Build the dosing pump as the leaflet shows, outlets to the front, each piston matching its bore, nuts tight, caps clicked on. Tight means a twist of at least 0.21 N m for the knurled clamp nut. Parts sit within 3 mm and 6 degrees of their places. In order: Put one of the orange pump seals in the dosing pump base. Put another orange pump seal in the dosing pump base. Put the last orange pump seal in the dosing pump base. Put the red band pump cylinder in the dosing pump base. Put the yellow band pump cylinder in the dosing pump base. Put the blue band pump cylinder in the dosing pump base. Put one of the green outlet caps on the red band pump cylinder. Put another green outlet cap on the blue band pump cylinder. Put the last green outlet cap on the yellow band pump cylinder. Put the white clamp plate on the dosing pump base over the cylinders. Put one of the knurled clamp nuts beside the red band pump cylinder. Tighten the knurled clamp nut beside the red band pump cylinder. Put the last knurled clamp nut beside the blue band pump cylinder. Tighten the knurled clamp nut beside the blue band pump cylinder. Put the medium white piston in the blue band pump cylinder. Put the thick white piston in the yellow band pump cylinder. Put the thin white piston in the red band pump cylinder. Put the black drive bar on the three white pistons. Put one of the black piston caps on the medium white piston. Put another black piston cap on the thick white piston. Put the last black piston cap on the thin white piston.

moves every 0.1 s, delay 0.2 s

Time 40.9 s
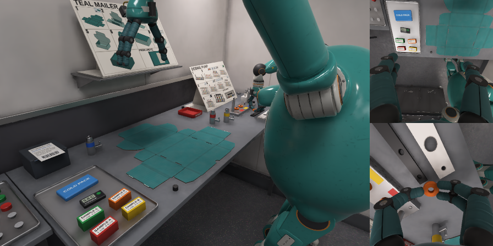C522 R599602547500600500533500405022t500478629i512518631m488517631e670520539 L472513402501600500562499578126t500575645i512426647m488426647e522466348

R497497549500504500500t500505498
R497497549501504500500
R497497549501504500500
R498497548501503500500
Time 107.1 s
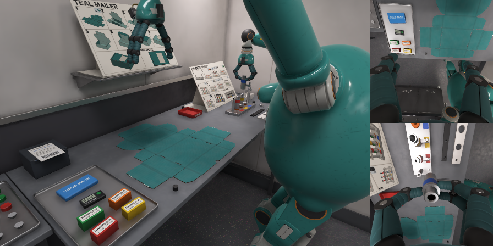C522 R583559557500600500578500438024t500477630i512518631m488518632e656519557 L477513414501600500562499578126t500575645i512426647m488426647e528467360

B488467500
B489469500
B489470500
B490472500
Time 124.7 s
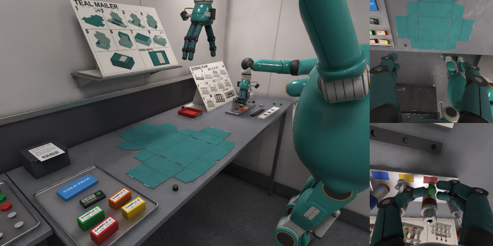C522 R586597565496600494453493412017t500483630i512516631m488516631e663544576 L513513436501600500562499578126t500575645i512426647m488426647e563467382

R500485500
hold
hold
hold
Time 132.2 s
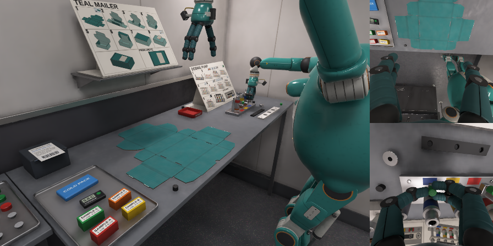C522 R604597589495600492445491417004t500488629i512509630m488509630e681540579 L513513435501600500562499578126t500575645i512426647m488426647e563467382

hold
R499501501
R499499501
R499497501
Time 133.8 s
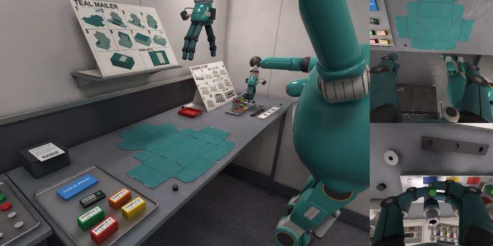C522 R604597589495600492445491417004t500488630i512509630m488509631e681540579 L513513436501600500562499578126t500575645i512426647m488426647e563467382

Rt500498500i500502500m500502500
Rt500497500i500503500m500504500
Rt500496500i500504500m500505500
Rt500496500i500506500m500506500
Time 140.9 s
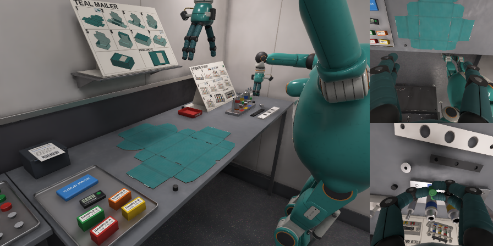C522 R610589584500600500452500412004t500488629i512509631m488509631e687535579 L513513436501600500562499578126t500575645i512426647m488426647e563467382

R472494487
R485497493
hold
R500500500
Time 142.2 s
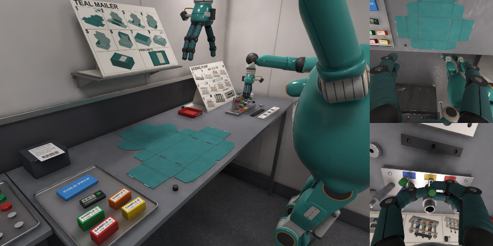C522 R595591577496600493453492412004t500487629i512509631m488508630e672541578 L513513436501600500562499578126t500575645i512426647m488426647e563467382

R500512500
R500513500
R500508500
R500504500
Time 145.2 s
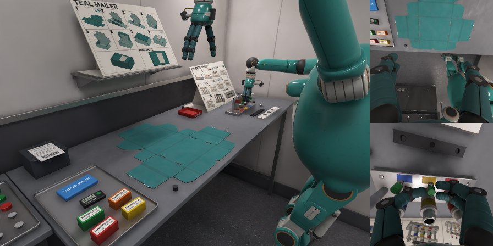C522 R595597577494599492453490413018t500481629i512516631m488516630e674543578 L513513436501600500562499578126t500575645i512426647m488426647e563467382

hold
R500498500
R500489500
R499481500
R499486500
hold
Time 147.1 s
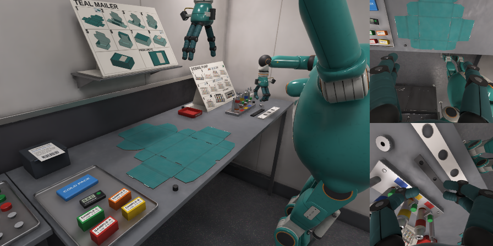C522 R614593568499600497529497404043t500469630i512529631m488529630e689537579 L513513436501600500562499578126t500575645i512426647m488426647e563467382

R521513490501474500500
R513515495501485500500
R506511498500493500500
hold
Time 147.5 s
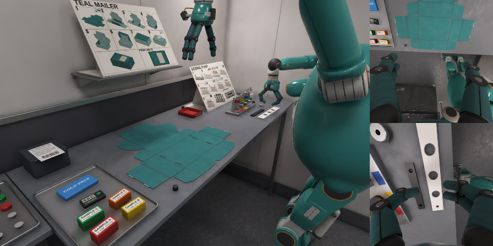C522 R626598563500600500570500429042t500470629i512529631m488529630e700535577 L513513436501600500562499578126t500575645i512426647m488426647e563467382

hold
hold
hold
R500510502500500499500
R501519503
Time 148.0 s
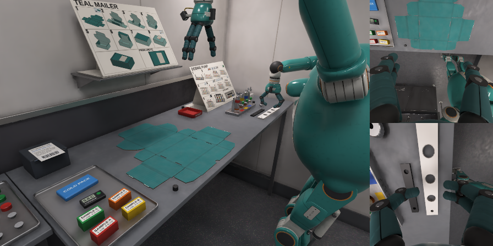C522 R627600563500600500575500434043t500470629i512529631m488529630e701535577 L513513436501600500562499578126t500575645i512426647m488426647e563467382

R501522503
R501520502
R500516501
R500512500t500505500i500496500m500496500
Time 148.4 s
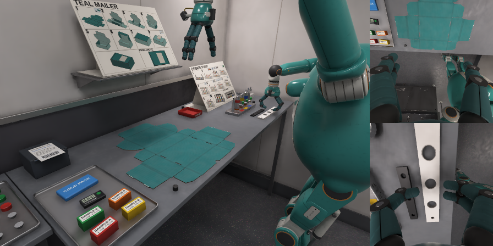C522 R628607564501600500575499434043t500470629i512529631m488529630e701539577 L513513436501600500562499578126t500575645i512426647m488426647e563467382

R500507500t500506500i500495500m500495500
Ri500495500
Ri500495500m500495500
Rt500500499i500499499m500499499
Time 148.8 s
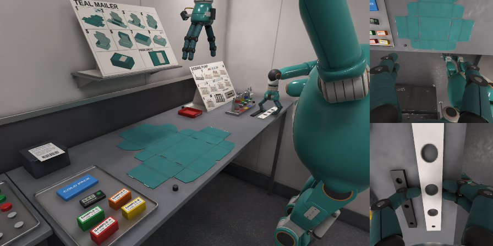C522 R628612564500600500575500434037t500473629i512527631m488527630e701541576 L513513436501600500562499578126t500575645i512426647m488426647e563467382

Rt500504498i500496498m500496498
Rt500508497i500494497m500494497
R500502500t500508497i500493498
Rt500509497i500492498m500492498
hold
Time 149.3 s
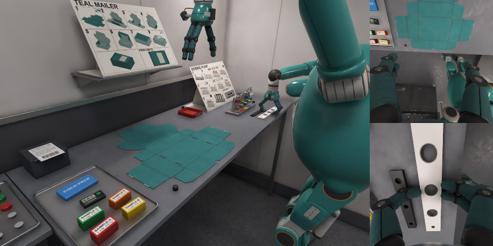C522 R628612564500600500575500434034t500474628i512524630m488524630e701541576 L513513436501600500562499578126t500575645i512426647m488426647e563467382

hold
R500491500
R499481500
R495475502t500510496i500492497m500492497
R491474503
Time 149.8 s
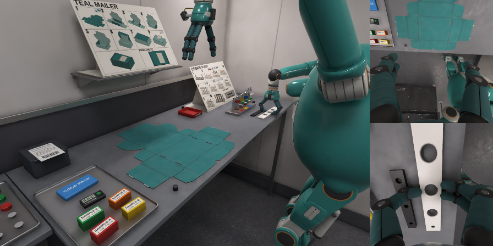C522 R628611564500600500575500434032t500474629i512523630m488524630e701541576 L513513436501600500562499578126t500575645i512426647m488426647e563467382

R481472507500499500500
R472472510500498500500
R466472512500498500500
R464472513500498500500
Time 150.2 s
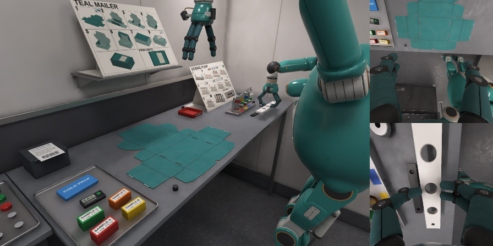C522 R623599565500600500575500434031t500474630i512523630m488523630e697537578 L513513436500600500562499578126t500575645i512426647m488426647e563467382

R463473513500498500500t500511495m500492498
R465474512
R471478510500499500500
R479484507
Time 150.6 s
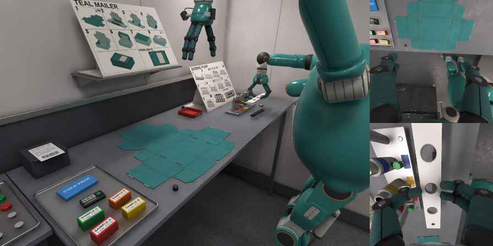C522 R608587571500600500577500436031t500475630i512523630m488523630e682536579 L513513436500600500562499578126t500575645i512426647m488426647e563467382

R489492504501499500500
R496497501
hold
R500500500500500501500
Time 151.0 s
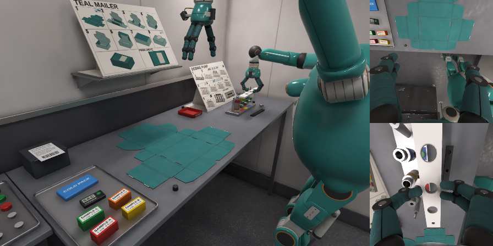C522 R599580574501600500578499438031t500475630i512523630m488523631e672534579 L513513436501600500562499578126t500575645i512426647m488426647e563467382

hold
hold
hold
R492500507497500497500
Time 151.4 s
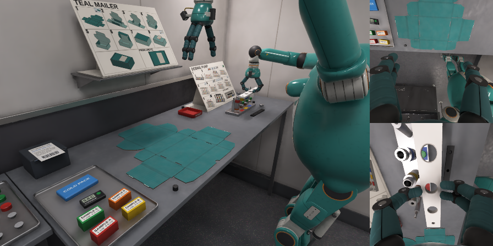C522 R598580574500600500578500438031t500475630i512523630m488523631e672534579 L513513436501600500562499578126t500575645i512426647m488426647e563467382

R483500513493500493500e472493496
R478500516491500492500e463487494
R479500516492500492500e462487492
R484501512494501494500e468491491
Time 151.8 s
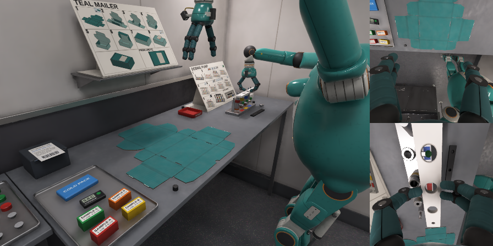C522 R594580578506600493578491438031t500475630i512523630m488523631e667533578 L513513436500600500562499578126t500575645i512426647m488426647e563467382

R489502508496501496500e478494493
R495504504499500498500
R499510501
R499510500
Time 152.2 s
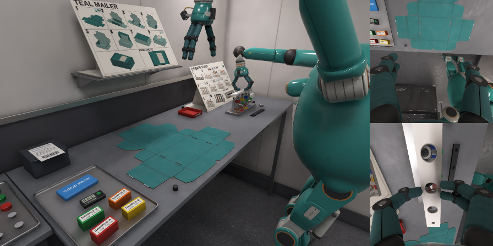C522 R588581582514598485576479439031t500475630i512523630m488523631e653529575 L513513436500600500562499578126t500575645i512426647m488426647e563467382

R500514500
R501519500
R500521499
R500511499i500489497m500490495
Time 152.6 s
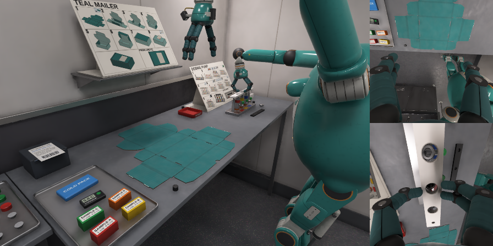C522 R587585582514598485576480439032t500476629i512524631m488524632e652530574 L513513436501600500562499578126t500575645i512426647m488426647e563467382

hold
hold
R500501499
hold
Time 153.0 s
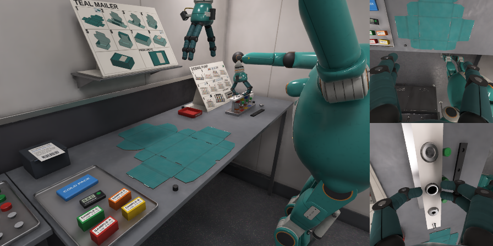C522 R587589583515598485577480439032t500475629i512524631m488524631e652533574 L513513436501600500562499578126t500575645i512426647m488426647e563467382

hold
Rt500505498i500495499m500495498
R500500499t500501500i500499500m500499500
Rt500498500i500502500m500502500
R500498499t500497500i500503500m500503500
R500489499t500495501i500505500m500505500
R500480500t500492502i500507500m500508500
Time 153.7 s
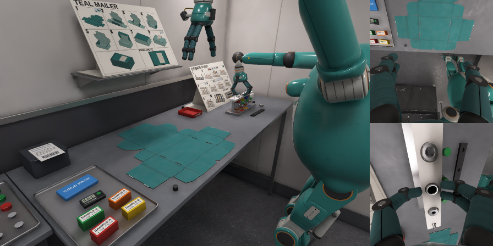C522 R587589582515598485577479439033t500474629i512524631m488524632e652533574 L513513436501600500562499578126t500575645i512426647m488426647e563467382

R500485500t500494500m500506499
hold
R500500500t500499499i500502499
hold
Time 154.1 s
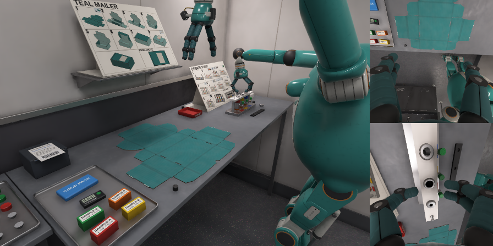C522 R587583582515598486577480439047t500467630i512531631m488531631e652530575 L513513436501600500562499578126t500575645i512426647m488426647e563467382

hold
hold
R508493503500493501500t500504500i500497500m500497500
R517488506500485502500t500503501i500498500m500498500
R528492510500476504500t500503500i500497500m500497500
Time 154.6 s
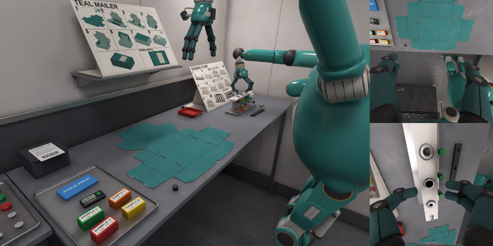C522 R588583582515598486577480440049t500466629i512532630m488532631e652530575 L513513436501600500562499578126t500575645i512426647m488426647e563467382

R536499512500468506500
R540502514500465506500
R541503514501464506500
R540504514501464506500
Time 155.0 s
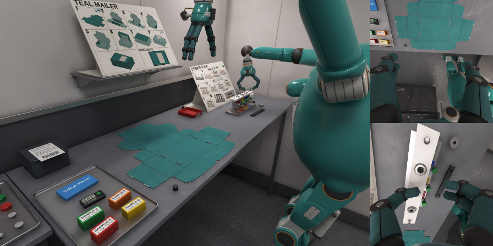C522 R601580587512599492596487475043t500470629i512529630m488529631e665528578 L513513436501600500562499578126t500575645i512426647m488426647e563467382

R538505513500464506500
R533509512500465505500
R529515510500467505500
R523524508500478504500
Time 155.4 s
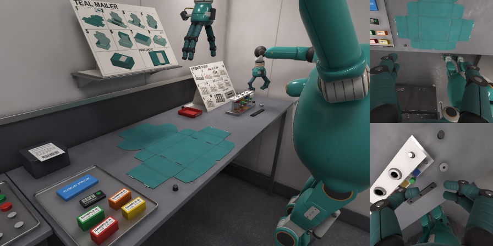C522 R617582593504600499596496527042t500470629i512529630m488529631e686525580 L513513436501600501562499578126t500575645i512426647m488426647e563467382

R518532507500490502500
R510533504
R504528502
R501517500
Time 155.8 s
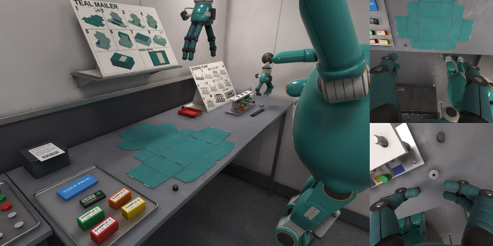C522 R626592596500600500585500552042t500470629i512529630m488529631e698526578 L513513436501600500562499578126t500575645i512426647m488426647e563467382

hold
hold
hold
hold
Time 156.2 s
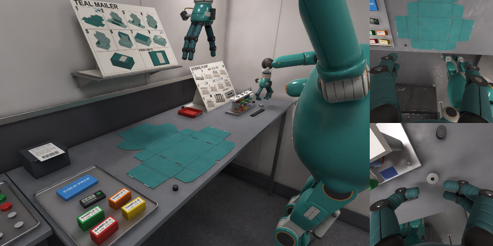C522 R627600597500600500585500552042t500470629i512529630m488529631e699529578 L513513436501600500562499578126t500575645i512426647m488426647e563467382

R499508504
R499517506
R500521504
R500519502
R500516500
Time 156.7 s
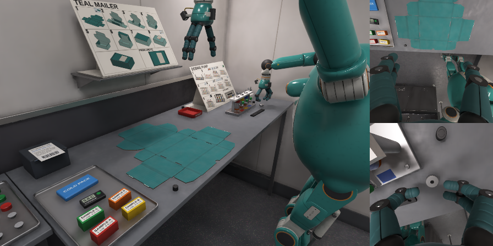C522 R627603598500600500585500552042t500470629i512529630m488529631e698531578 L513513436501600500562499578126t500575645i512426647m488426647e563467382

R500513500t500505500i500496500m500496500
R500508500t500506500i500495500m500495500
R501504500i500495500m500495500
Ri500495500m500495500
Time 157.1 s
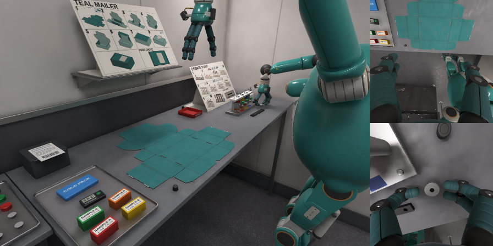C522 R627610598500600500585500552041t500471629i512529630m488529631e697534578 L513513436501600500562499578126t500575645i512426647m488426647e563467382

Rt500502500i500495500m500495500
Ri500495500m500495500
Rt500502500i500495500m500495500
Rt500503500i500495500m500495500
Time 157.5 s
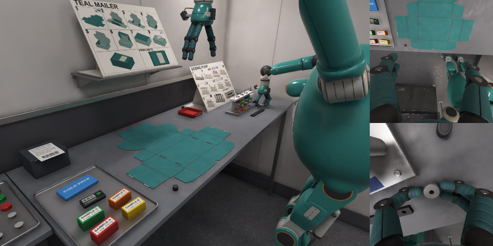C522 R627611598500600500585500552030t500476629i512522630m488522631e697534578 L513513436501600500562499578126t500575645i512426647m488426647e563467382

Rt500504500i500495500m500495500
Rt500499500i500499500m500499500
Rt500506496i500495497m500495497
R499499500t500513492i500490494m500490494
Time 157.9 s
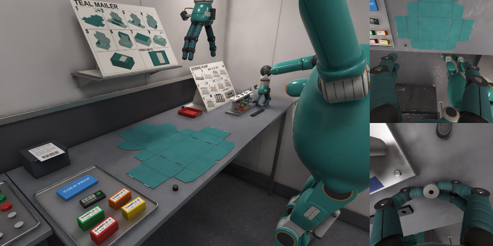C522 R627611598500600500585500552023t500478630i512518631m488518631e697534578 L513513436501600500562499578126t500575645i512426647m488426647e563467382

R499489500t500518490i500487492m500487492
R500478500t500516492
R500472500t500516492i500485493m500486493
R498472498m500486494
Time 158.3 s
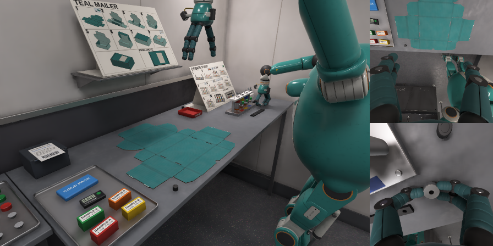C522 R627609598500600500585500552020t500480628i512517630m488516630e697534578 L513513436501600500562499578126t500575645i512426647m488426647e563467382

R495473497
R492474495500499499500
R487475491500492499500
R481477487500483500500
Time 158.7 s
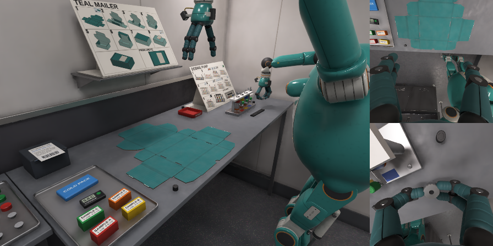C522 R626598598500600500585500552019t500480628i512517630m488516630e698529578 L513513436501600500562499578126t500575645i512426647m488426647e563467382

R472481482499474500500
R464485477499468499500
R459488473500466499500
R458489472500466500500
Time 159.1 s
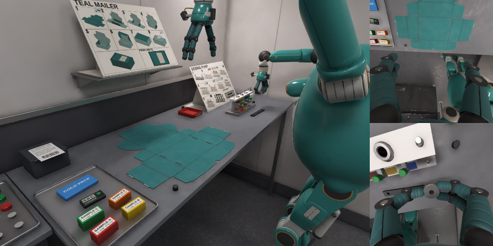C522 R618588592500600500571500571019t500480629i512517630m488516630e692527579 L513513436501600500562499578126t500575645i512426647m488426647e563467382

R458489472499466500500e460500498
R458489472499467500500
R458489472500467500500
R458491472500467500500
